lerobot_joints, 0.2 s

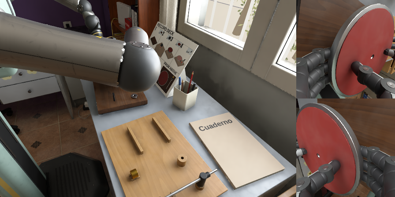R joints 76 32 -93 105 -48 3 -118, 465 57 129, -6 62 -78, 8 -78 -62, 24, tips 0 -17 144, 23 23 146, 0 24 146, -23 24 146. L joints 90 72 -113 116 -39 16 -130, 449 209 129, 7 -63 -77, 8 -77 63, 23, tips 0 18 144, 23 -22 146, 0 -23 146, -23 -22 146. Torso joints 722. Base. Camera 260 -687 592, 34 70 -63, 90 -44 0
{"right_j1.pos": 75.6, "right_j2.pos": 32.2, "right_j3.pos": -93.1, "right_j4.pos": 104.6, "right_j5.pos": -47.6, "right_j6.pos": 2.8, "right_j7.pos": -117.9, "right_grip.pos": 19, "right_thumb_x.pos": 0.0, "right_thumb_y.pos": -17.4, "right_thumb_z.pos": 143.6, "right_index_x.pos": 23.0, "right_index_y.pos": 23.3, "right_index_z.pos": 146.3, "right_middle_x.pos": 0.0, "right_middle_y.pos": 24.1, "right_middle_z.pos": 146.2, "right_ring_x.pos": -23.0, "right_ring_y.pos": 23.8, "right_ring_z.pos": 146.5, "left_j1.pos": 89.9, "left_j2.pos": 71.6, "left_j3.pos": -113.5, "left_j4.pos": 116.0, "left_j5.pos": -38.9, "left_j6.pos": 15.9, "left_j7.pos": -130.0, "left_grip.pos": 18, "left_thumb_x.pos": 0.0, "left_thumb_y.pos": 17.6, "left_thumb_z.pos": 143.9, "left_index_x.pos": 23.0, "left_index_y.pos": -22.3, "left_index_z.pos": 146.4, "left_middle_x.pos": 0.0, "left_middle_y.pos": -23.3, "left_middle_z.pos": 145.9, "left_ring_x.pos": -23.0, "left_ring_y.pos": -22.5, "left_ring_z.pos": 146.4, "t1.pos": 722.3, "forward.pos": 0.0, "left.pos": 0.0, "turn_left.pos": 0.0}

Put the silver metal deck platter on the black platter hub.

{"right_j1.pos": 75.7, "right_j2.pos": 30.2, "right_j3.pos": -94.3, "right_j4.pos": 103.2, "right_j5.pos": -47.9, "right_j6.pos": 1.5, "right_j7.pos": -117.5, "right_grip.pos": 7, "right_thumb_x.pos": 0.0, "right_thumb_y.pos": -9.8, "right_thumb_z.pos": 141.4, "right_index_x.pos": 23.0, "right_index_y.pos": 13.9, "right_index_z.pos": 143.3, "right_middle_x.pos": 0.0, "right_middle_y.pos": 15.6, "right_middle_z.pos": 143.5, "right_ring_x.pos": -23.0, "right_ring_y.pos": 15.2, "right_ring_z.pos": 144.1, "left_j1.pos": 89.6, "left_j2.pos": 71.2, "left_j3.pos": -113.9, "left_j4.pos": 114.9, "left_j5.pos": -39.2, "left_j6.pos": 15.5, "left_j7.pos": -130.9, "left_grip.pos": 7, "left_thumb_x.pos": 0.0, "left_thumb_y.pos": 9.3, "left_thumb_z.pos": 141.4, "left_index_x.pos": 23.0, "left_index_y.pos": -12.6, "left_index_z.pos": 143.4, "left_middle_x.pos": 0.0, "left_middle_y.pos": -16.4, "left_middle_z.pos": 144.1, "left_ring_x.pos": -23.0, "left_ring_y.pos": -13.0, "left_ring_z.pos": 143.5, "t1.pos": 722.0, "forward.pos": 0.0, "left.pos": 0.0, "turn_left.pos": 0.0}
